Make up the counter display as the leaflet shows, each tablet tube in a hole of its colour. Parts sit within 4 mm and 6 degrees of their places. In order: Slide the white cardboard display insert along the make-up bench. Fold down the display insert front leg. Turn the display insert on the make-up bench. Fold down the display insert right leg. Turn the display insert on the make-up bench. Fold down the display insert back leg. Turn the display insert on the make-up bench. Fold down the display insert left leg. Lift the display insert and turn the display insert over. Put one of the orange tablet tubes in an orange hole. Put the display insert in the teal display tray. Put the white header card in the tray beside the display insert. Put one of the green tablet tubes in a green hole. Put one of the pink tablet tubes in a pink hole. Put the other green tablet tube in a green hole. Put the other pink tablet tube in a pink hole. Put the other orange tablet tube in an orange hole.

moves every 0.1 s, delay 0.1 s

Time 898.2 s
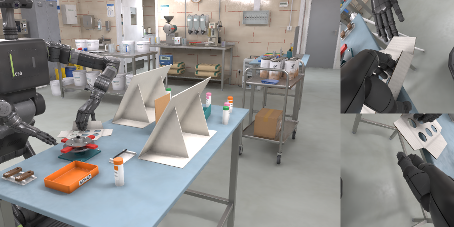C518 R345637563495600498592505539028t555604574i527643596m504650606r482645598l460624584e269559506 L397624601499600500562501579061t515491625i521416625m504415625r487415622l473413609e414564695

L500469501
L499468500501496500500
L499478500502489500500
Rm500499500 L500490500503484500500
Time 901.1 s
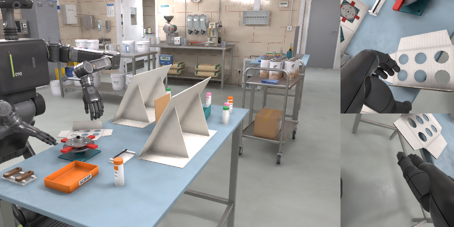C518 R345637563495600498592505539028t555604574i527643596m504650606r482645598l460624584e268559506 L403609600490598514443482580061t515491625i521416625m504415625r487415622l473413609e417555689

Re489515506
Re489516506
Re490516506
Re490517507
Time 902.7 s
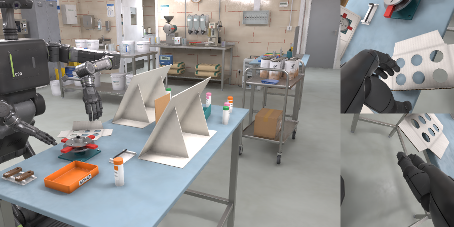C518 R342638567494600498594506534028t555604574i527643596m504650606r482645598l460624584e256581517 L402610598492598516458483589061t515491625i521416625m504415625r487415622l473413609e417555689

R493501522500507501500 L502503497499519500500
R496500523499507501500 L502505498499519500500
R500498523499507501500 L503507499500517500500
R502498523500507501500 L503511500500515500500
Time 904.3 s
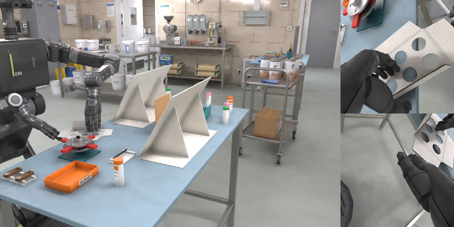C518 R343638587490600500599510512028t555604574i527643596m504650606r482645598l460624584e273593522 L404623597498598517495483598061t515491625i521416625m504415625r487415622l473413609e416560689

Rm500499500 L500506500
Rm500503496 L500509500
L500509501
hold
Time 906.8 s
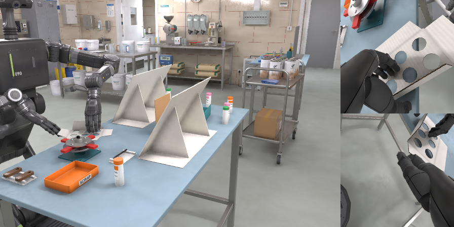C518 R344631587492600499599508511028t555604574i527643597m504650606r483643599l460624584e275592521 L404624596499599515495485599061t515491625i521414625m504415625r487415622l473413609e415561689

R510487500r500502498 Li500493500m500500501
R509486500
R509485500r500502498 Li500494500
R509486500r500502498
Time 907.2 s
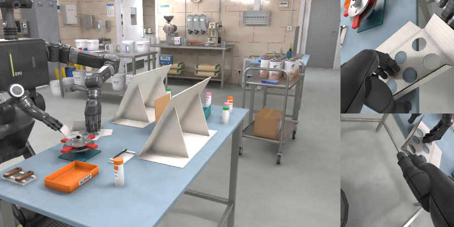C518 R348626587492600499599508511028t555604574i527643597m504650606r483644599l460624584e280592521 L404624596499599515495485599061t515491625i521414625m504416625r487415622l473413609e415561689

R511490501r500503497 Li500494500
R513493501m500504494
R515497501m500505493r500502497 L500507502i500495500
R516501500m500506492r500499501
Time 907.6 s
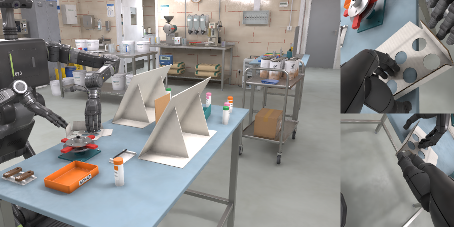C518 R352623588492600499599508511027t555604574i527643597m504649607r482647596l460624584e286592521 L404624596499599515496485599061t515491625i521414625m504416625r487415622l473413609e415561689

R515505501500500500500m500506492r500498502
R513507500m500505492
R510509500m500504492r500499500 Li500496500m499499500
R508509500m501504492r500499500
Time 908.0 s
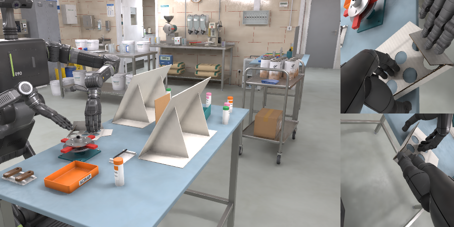C518 R358625588492600499599508511028t555604574i527643597m504652605r483642601l460624584e290592522 L404624596499599515496485599061t515491625i521414625m504416625r487415622l473413609e415561689

R506509500m500499498r499503496
R504507500m500501496
R502506500m500501497 Li500497501
R502504500m500502498r500504495
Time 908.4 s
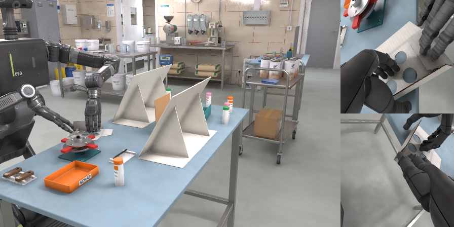C518 R360628588492600499599508511029t555604574i527643597m505654598r482641602l460624584e290593523 L404624596498599515496485599061t515491625i521414625m504416625r487415622l473413609e415561689

Lm500499501
R501501500 Li500497500m501500500
Rm500500501r500504495
Rm500500502r500504494 Li500497500
Rm500499502r500504494
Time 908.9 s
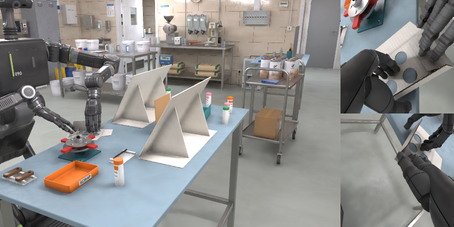C518 R360629588493600499599507511030t555604574i527643597m504656597r483642601l460624584e290594524 L404624596498599515496485599061t515491625i521415626m504415625r487415622l473413609e415561689

Rm500499502r500500499 Li500498500
Rm500499502r500499500
Rm500499503
Rr499504495
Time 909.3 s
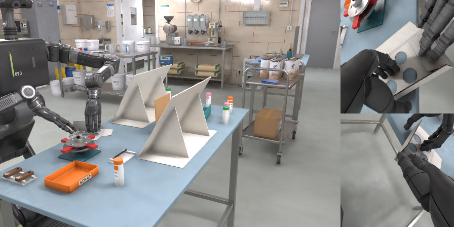C518 R360629588493600499599507511031t555604574i527643597m504656599r483641603l460624584e290594524 L404624596498599515496485599061t515491625i521415625m504416625r487415622l473413609e415561689

R500499499m500497504r499505493
R499497499m500498502 Li500499500
R498493499r500504495
R496490499m500498503r500499500
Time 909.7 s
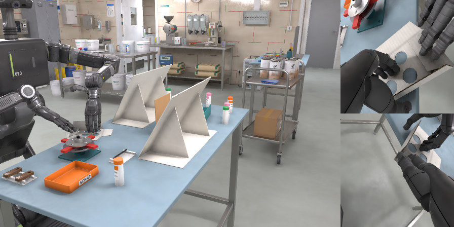C518 R360628588493600499599507511030t555604574i527643597m504654601r482643601l460624584e290594523 L404624596498599515496485599061t515491625i521415625m504416625r487415622l473413609e415561689

R494488499m500497503
R491489499r500503496 Lm499500500
R488491499m500497503
R487493499m499500500
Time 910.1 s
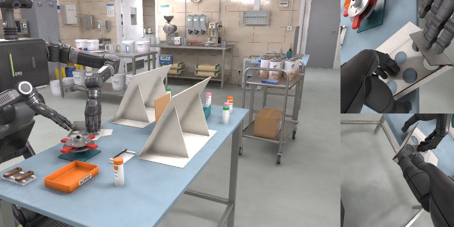C518 R357624588492600499599508511028t555604574i527643597m505651604r483640603l460624584e290592522 L404624596498599515496485599061t515491625i521415625m504416625r487415622l473413609e415561689

R486496499m500501499
R486499499m500502498 Li501500501
R486502492500496501500m500502498
R487502482500491501500
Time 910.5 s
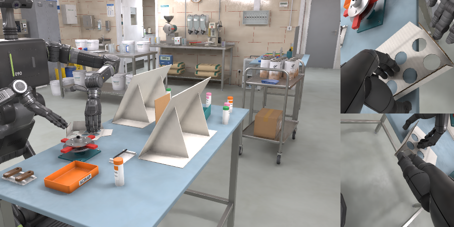C518 R351623587492600499599508512029t555604574i527643597m504653603r483642601l460624584e286591521 L404624596498599515496485599060t515491625i521415625m503416625r487415622l473413609e415561689

R490501480500491500500r500499501
R495500488r499503496 Lm501500500
R499500497500498500500
Li500499500
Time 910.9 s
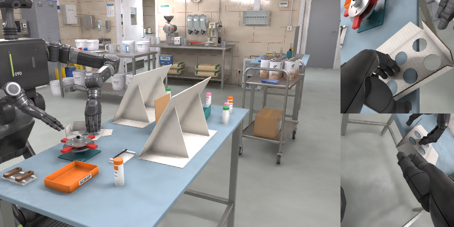C518 R347623581492600498597508521029t555604574i527643597m504654602r483641603l460624584e277584515 L404624596498599515495485599060t515491625i521416626m504416625r487415622l473413609e415561689

hold
R500500499r500503496 L499506503t500497500i500502500m500503500r500503500l500505500
R498500497500499500500 L499504503t500492500i500509500m500509500r500509500l500510500
R496501494 L500501503502500500500t500489500i500512500m500512500r500512500l500513500
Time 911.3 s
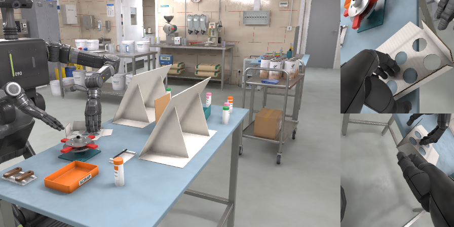C518 R347623581492600498597508522029t555604574i527643597m504654602r482642601l460624584e277584515 L404624596498599515495485599059t515490625i521415625m504417625r487416622l473416609e415561689

R494502490501498500500 L499498504500500500500t500489500m500512500r500512500l500513500
R493504487501497500500 L498495504498500499500t500494500i500512500m500512500r500512500l500513500
R493506486500496500500 L496494504494500499500t500504500i500512500m500512500r500512500l500511500
R494508486500496500500 L493497506492500499500i500512500m500505500r500505500l500505500
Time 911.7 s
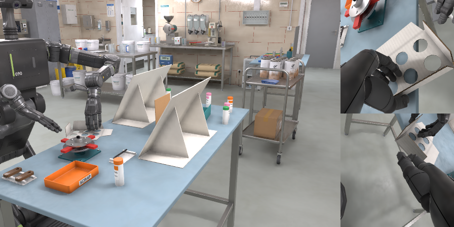C518 R345625577492600498596508525029t555604574i527643597m504654602r483642601l460624584e271580513 L404623597499599513495487599033t515479625i521430626m504432625r487432622l472432609e415561691

R495509487500497501500 L490500509492500500500i500506500m500505500r500506500l500503500
R496510487500497501500 L489500509493500500500t500496500i500501500m499500500r500503500
R497512489 L491500508494500500500t502476495i499508497m500505498
R497514490500498500500 L493500505496500500500t500494500i500502500m500502500
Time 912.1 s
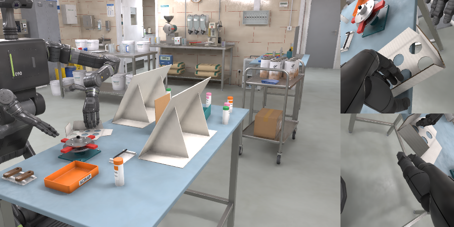C518 R343629571491600498595509530029t555604574i527643597m504654602r483642601l460624584e265575512 L400623600499600503495497600030t515483625i521438626m504438625r487439622l472437609e413563698

R497515491 L496500503t500495500
R498515492500499499500 L498500501499500500500t499500502
R500513494500499499500
R500509497500499500500 Lt500494500
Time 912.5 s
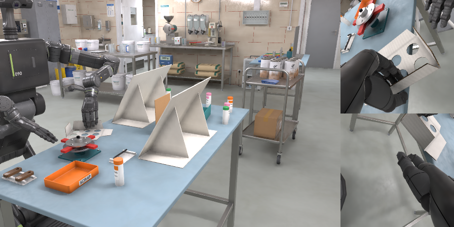C518 R342635568492600498595509531029t555604574i527643597m504654602r483642601l460624584e261574512 L399623600499600500495500600018t515472624i521440626m504440625r487439622l472437609e412564701

R500504499 Lt501489497i499505498m500502499
Lt500497500i500499500m500499500
Li500499500m500499500
hold
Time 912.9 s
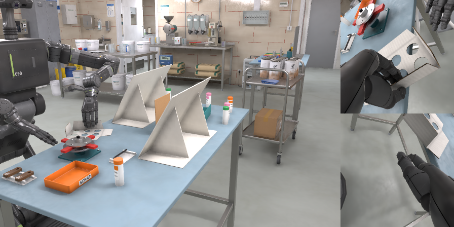C518 R342637567492600498594509532029t555604574i527643597m504654602r483642601l460624584e261574512 L399623600499600500495500600009t516465624i521442625m504440625r487439622l472437609e412564701

Lr500501500
Lt500495500i500504500m500505500r500505500l500505500
hold
Lt500494500i500505500m500505500r500506500l500505500
Lt500495500i500505500m500505500r500506500l500505500
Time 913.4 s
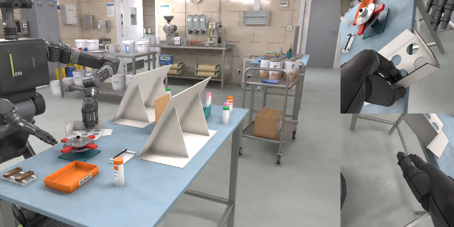C518 R342637567492600498594509532029t555604574i527643597m504654602r483642601l460624584e261574512 L399623600499600500495500600005t515463625i521443625m504443625r487443622l472441609e412564701

Lt500495500i500505500m500505500l500505500
Lt500498500i500503500m500501500r500504500l501505500
Lt502482492i499509496m500503498
Lt504466481i498516491m500507495
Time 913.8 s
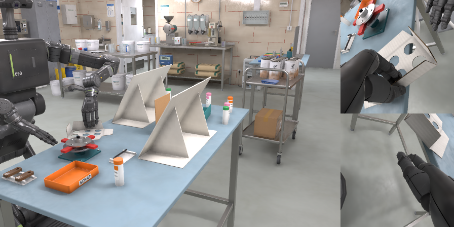C518 R342637567492600498594509532029t555604574i527643597m504654602r483642601l460624584e261574512 L399623600499600500495500600000t515461625i521446626m504447626r487449622l472447609e412564701

Lt506458472i498522487m501511493r501507497l500501500
Lt506461475i500524487r502508496
Li503527486m501511494r501506497l500501500
Lt504464477r501504498
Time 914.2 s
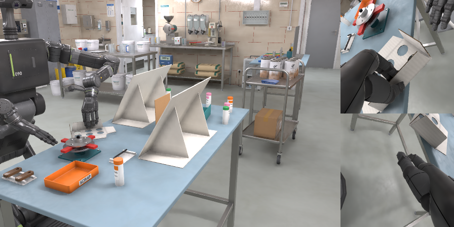C518 R342637567492600498594509532029t555604574i527643597m504654602r483642601l460624584e261574512 L399623600499600500495500600000t517455623i520444625m505447624r488452621l472448609e412564701

hold
hold
L502499501500504500500
L505499501500508500500
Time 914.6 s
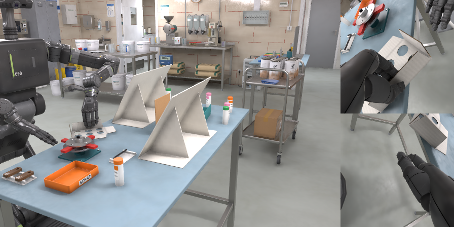C518 R342637567492600498594509532029t555604574i527643597m504654602r483642601l460624584e261574512 L399623600499600500496500600000t517456623i520444625m503448624r488452621l473449609e412564701

L509499500500512500500
L511499499501516500500
L512498498500518500500t502464477
L512498498500519500500
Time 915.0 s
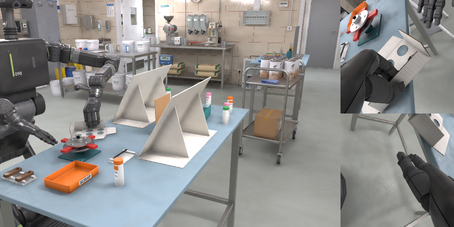C518 R342637567492600498594509532029t555604574i527643597m504654602r483642601l460624584e261574512 L402623600499600501514500599000t517456623i520444625m503448624r488452621l473449609e413561701

L511499498500519500500
L510499497500519500500e503498488
L510499497500519500500
L510499497500519499500
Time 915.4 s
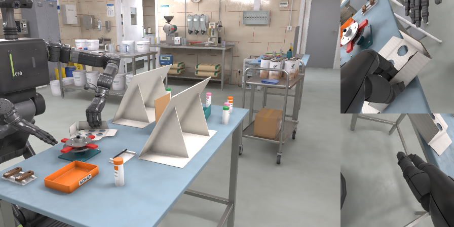C518 R342636567492600497594509532029t555604574i527643597m504654602r483642601l460624584e261574512 L406623599499600501539500592000t517456623i520444625m503448624r488452621l473449609e414560697

L510499497500519500500
L509499496500519500500
L509499496500519500500t501464478i499528485m501510495r501503499
L508500496500519500500
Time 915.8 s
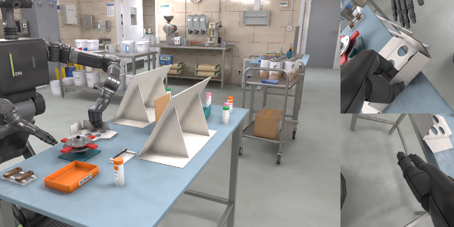C518 R342637567492600498594509532029t555604574i527643597m504654602r483642601l460624584e261574512 L410623597499600501562500579000t517456623i520444625m503448624r488452621l473449609e415562690

Rr500499500 L507500495500519500500
Rr500503496 L506499495500518500500
L506499495500518500500e501498476
L506499495500519499500
